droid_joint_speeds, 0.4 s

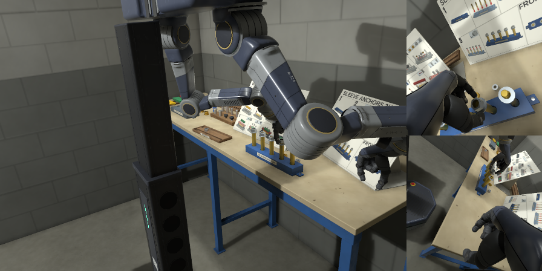R joints 84 50 -80 67 86 -90 -102, 377 -406 143, 0 0 -100, 14 99 0, 23, tips 16 20 124, 15 73 125, 7 43 74, -10 41 66, -21 39 60. L joints 23 19 -78 92 -15 -81 68, 434 15 125, 0 0 -100, -99 -17 0, 19, tips 15 -23 124, 15 -70 125, 7 -44 74, -10 -41 66, -21 -40 59. Torso joints 808. Base. Camera -359 -833 595, 42 83 -35, 87 -48 -8

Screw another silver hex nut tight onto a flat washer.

[0.00, 0.00, 0.00, -0.01, 0.00, 0.00, -0.01, 0.76, 0.000, 0.000, 0.000, 0.000, 0.000, 0.000, 0.000, 0.000, 0.000, 0.000, 0.000, 0.000, 0.000, 0.000, 0.000, -0.01, 0.01, 0.00, 0.00, 0.00, 0.00, 0.01, 0.80, -0.001, 0.007, 0.001, -0.001, -0.008, 0.001, -0.002, 0.000, 0.003, 0.000, 0.000, 0.005, 0.001, 0.003, 0.002, 0.000, 0.000, 0.000, 0.000]
